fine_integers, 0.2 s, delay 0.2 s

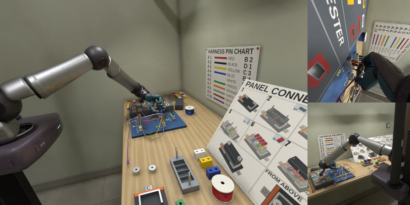R 612 242 56, 0 -82 -57, 100 0 0, 0, tips 16 38 106, 19 54 109, 7 45 63, -10 43 56, -22 41 51. Base. Camera 482 -495 405, 13 93 -35, 98 -18 -12
61162,24177,5612,16446,16367,-8543,0,1645,3831,10625,1871,5362,10885,677,4515,6291,-1043,4309,5616,-2168,4139,5116,0,0,0

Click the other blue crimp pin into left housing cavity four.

60801,24725,5327,16433,16413,-8526,0,2023,5597,9495,2316,3577,9540,677,4520,6288,-1066,4335,5592,-2074,4141,5184,-3,9,5
